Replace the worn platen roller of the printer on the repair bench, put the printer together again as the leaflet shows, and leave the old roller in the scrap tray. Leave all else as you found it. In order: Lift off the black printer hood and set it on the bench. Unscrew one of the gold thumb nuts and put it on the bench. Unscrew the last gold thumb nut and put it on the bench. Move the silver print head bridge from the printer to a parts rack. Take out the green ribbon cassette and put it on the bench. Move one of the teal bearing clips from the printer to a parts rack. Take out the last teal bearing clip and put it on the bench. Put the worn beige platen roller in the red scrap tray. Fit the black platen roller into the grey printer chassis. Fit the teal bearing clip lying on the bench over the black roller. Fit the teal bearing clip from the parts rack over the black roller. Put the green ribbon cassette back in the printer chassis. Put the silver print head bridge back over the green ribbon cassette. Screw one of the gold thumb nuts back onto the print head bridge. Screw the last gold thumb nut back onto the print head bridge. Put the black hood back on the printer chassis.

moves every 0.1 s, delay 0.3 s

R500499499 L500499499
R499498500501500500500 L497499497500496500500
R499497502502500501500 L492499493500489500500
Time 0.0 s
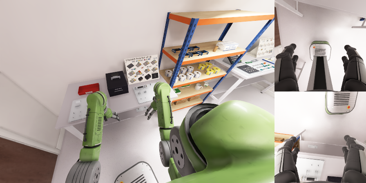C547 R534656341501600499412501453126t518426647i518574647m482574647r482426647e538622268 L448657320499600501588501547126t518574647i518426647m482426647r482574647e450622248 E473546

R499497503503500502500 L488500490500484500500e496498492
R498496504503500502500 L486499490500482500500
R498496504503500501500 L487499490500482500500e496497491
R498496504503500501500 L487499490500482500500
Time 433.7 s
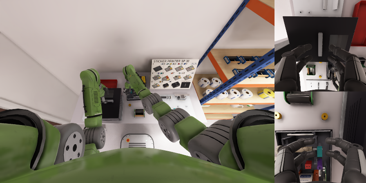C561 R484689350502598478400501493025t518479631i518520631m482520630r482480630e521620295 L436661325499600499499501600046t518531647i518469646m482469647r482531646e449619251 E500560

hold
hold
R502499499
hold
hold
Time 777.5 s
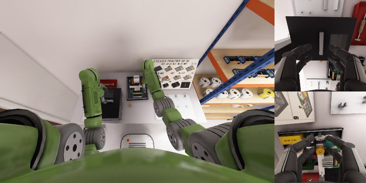C561 R517680366502600500506500400031t519477647i518523647m482524647r482476646e536623292 L436659324499600500499500600046t518531647i518469647m482469646r482531647e449619251 E500560

R500500501500486500500
hold
hold
hold
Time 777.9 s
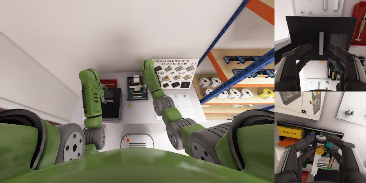C561 R517680367502600501531500405031t519477647i518523647m482524647r482476646e536622293 L436659324499600500499500600046t518531647i518469647m482469646r482531647e449619251 E500560

R500498499
R500498500
hold
hold
R501499499
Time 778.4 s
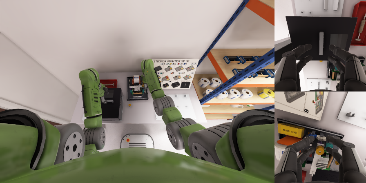C561 R517680367502600501534500406031t519477647i518523647m482524647r482476646e536622293 L436659324499600500499500600046t518531647i518469647m482469646r482531647e449619251 E500560

hold
Rt500503500i500497500m500497500r500502500
Rt500506500i500495500m500495500r500505500
R500500499i500495500m500495500
Rt500506500i500495500m500495500r500505500
Rt500506500i500495500m500495500r500505500
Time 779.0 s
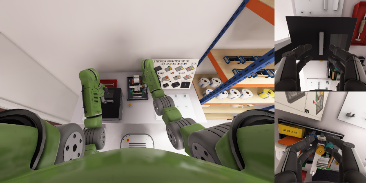C561 R517680368502600501534500406028t519478647i518522647m482522647r482477646e536622293 L436659324499600500499500600046t518531647i518469647m482469646r482531647e449619251 E500560

Rt500506500i500495500m500499500r500500501
Rt500506500i500495500r500499500
Rt500505500i500495500
Rt500506500i500494500
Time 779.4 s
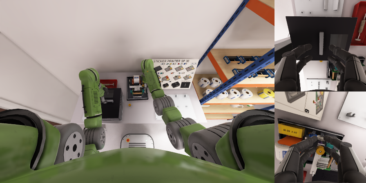C561 R517680368502600501534500406014t519486647i518516647m482519647r482481647e536622293 L436659324499600500499500600046t518531647i518469647m482469646r482531647e449619251 E500560

Rt500505500i500494500
Ri500494500
Rt500504498i500494498m500493498r500506498
Rt500516491i500477487m500475489r500525490
